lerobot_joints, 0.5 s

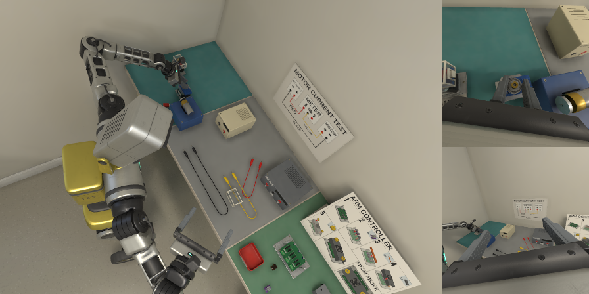R joints 35 60 54 127 -63 90 7, 262 -307 1364, 74 67 -7, 68 -73 11, 110. L joints 80 101 -97 108 -92 31 -3, 428 481 962, 67 -10 -74, -16 -99 -1, 28. Torso joints 443. Base. Camera 71 -427 2164, 32 37 -87, 93 -29 22
{"right_j1.pos": 34.6, "right_j2.pos": 60.4, "right_j3.pos": 54.4, "right_j4.pos": 127.5, "right_j5.pos": -63.5, "right_j6.pos": 90.4, "right_j7.pos": 7.0, "right_grip.pos": 100, "left_j1.pos": 79.8, "left_j2.pos": 100.8, "left_j3.pos": -97.0, "left_j4.pos": 107.9, "left_j5.pos": -91.9, "left_j6.pos": 30.9, "left_j7.pos": -2.8, "left_grip.pos": 26, "t1.pos": 443.5, "forward.pos": 0.0, "left.pos": 0.0, "turn_left.pos": 0.0}

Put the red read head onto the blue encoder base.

{"right_j1.pos": 34.5, "right_j2.pos": 60.3, "right_j3.pos": 54.4, "right_j4.pos": 127.5, "right_j5.pos": -63.5, "right_j6.pos": 90.4, "right_j7.pos": 7.0, "right_grip.pos": 100, "left_j1.pos": 82.3, "left_j2.pos": 111.0, "left_j3.pos": -97.2, "left_j4.pos": 119.8, "left_j5.pos": -94.4, "left_j6.pos": 35.3, "left_j7.pos": -1.0, "left_grip.pos": 26, "t1.pos": 443.6, "forward.pos": 0.1, "left.pos": 0.0, "turn_left.pos": 0.0}
